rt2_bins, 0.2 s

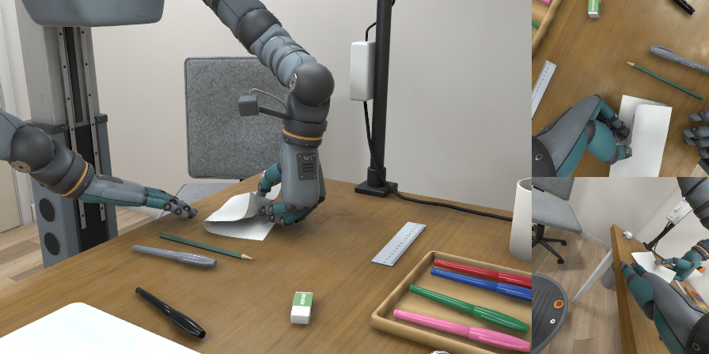R 224 -138 718, 6 16 -99, 39 91 17, 26, tips 55 104 74, 27 143 97, 2 147 108, -18 145 97, -40 122 85. L 396 -10 757, -68 19 -71, -62 36 69, 15, tips 10 -11 125, 20 -40 122, 5 -42 123, -13 -47 122, -27 -49 110. Camera 869 -703 1085, -54 79 -30, 83 56 -2

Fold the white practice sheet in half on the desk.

0 124 130 136 128 128 116 192 128 128 128 128 128 128 130 128 128 128 128 128 128 128 129 128 128 128 128 128 128 215 128 128 128 128 128 128 128 128 128 128 128 128 128 128 128
